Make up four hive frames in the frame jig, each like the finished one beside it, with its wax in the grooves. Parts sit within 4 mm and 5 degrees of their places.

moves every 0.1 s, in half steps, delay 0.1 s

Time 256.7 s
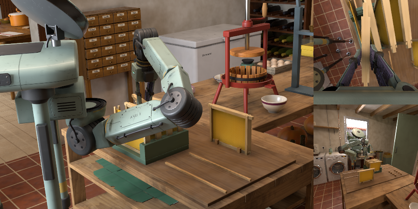C518 R479624654489597522589500546021e516599566

R451530557502470501500
R471538536502482501500
R486536517502492501500
R495528506
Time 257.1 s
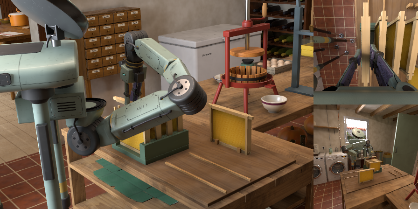C518 R469630665484597520578500562021e520599577

R501516502
hold
hold
hold
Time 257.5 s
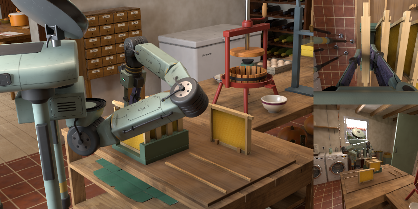C518 R469633665484597520578500562021e520600576

R502502499
R502506499
R501510498
R502510499
R502508499
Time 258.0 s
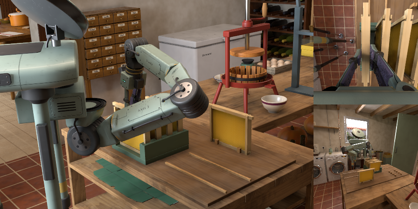C518 R469635665484597520578500562021e520601576

R500508500
R500508500
R500508500
R499510498
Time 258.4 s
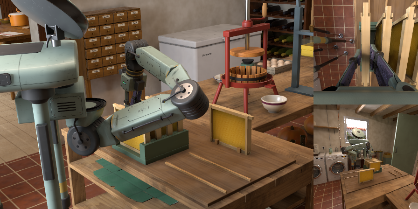C518 R470636665484597520578500562021e521602576

R499508498
R500504500
R500504500
hold
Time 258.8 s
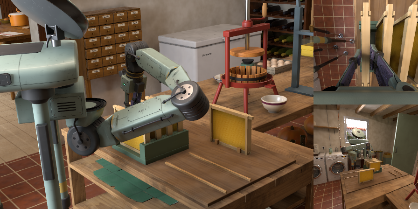C518 R469638665484597520578500562021e521602575

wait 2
R501502502499500498514
R500502500499500498512
R500502500
hold
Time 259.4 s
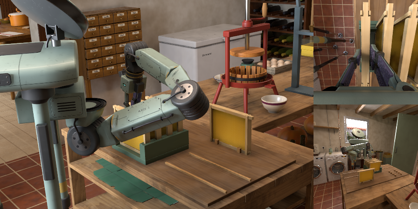C518 R469638665484597520578500562030e521602575

hold
hold
R500494500
R498482501
R495464497
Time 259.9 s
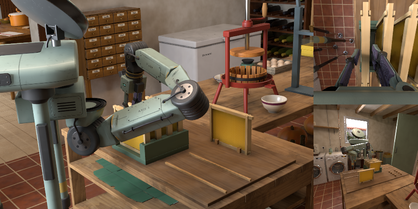C518 R469638665484597520578500562033e521602576

R491444490
R485432484
R478424482
R474430483
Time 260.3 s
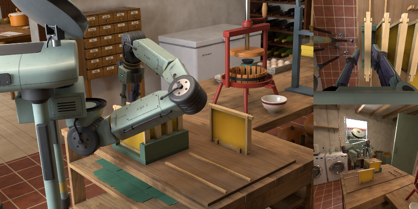C518 R467627663485597520578499562033e519597576

R474448483
R479472486
R487496491
R492506494499500502500
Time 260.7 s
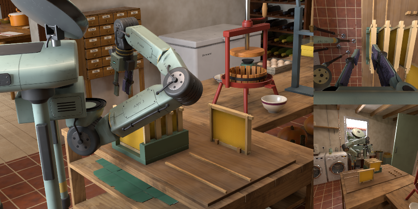C518 R462615659485597520578499562033e516591576

hold
hold
hold
hold
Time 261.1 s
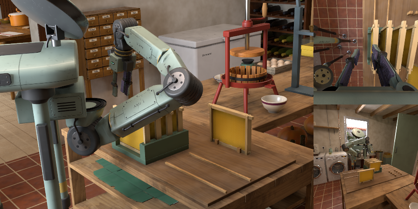C518 R461616658484597520578500562033e516592576

hold
hold
hold
hold
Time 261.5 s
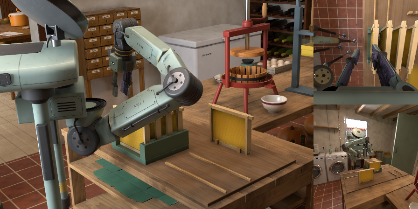C518 R461616658484597520578500562033e516592576

hold
hold
hold
hold
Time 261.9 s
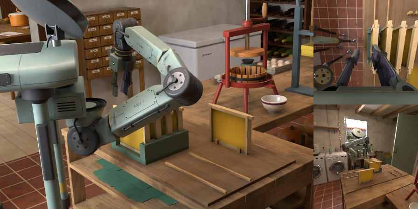C518 R461616658484597520578500562033e516592576

done
